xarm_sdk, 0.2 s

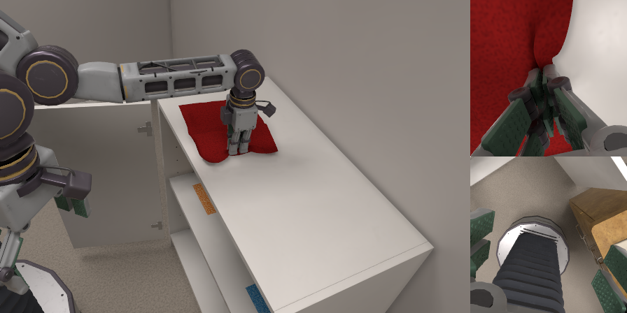R 507 23 1040, 0 0 -100, 0 -100 0, 112. L 608 556 818, 0 0 -100, 62 -79 0, 2. Camera 813 -171 1480, -20 71 -68, 94 34 7
right.set_servo_cartesian([506.5, 23.2, 1040.0, 179.9, 0.1, 0.0])
right.set_gripper_position(849)
left.set_servo_cartesian([607.9, 555.7, 817.8, -179.9, 0.2, 38.3])
left.set_gripper_position(15)

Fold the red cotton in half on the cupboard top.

right.set_servo_cartesian([507.1, 23.8, 1039.6, 180.0, 0.0, 0.0])
right.set_gripper_position(850)
left.set_servo_cartesian([601.0, 563.9, 837.2, -182.7, -0.1, 37.8])
left.set_gripper_position(33)
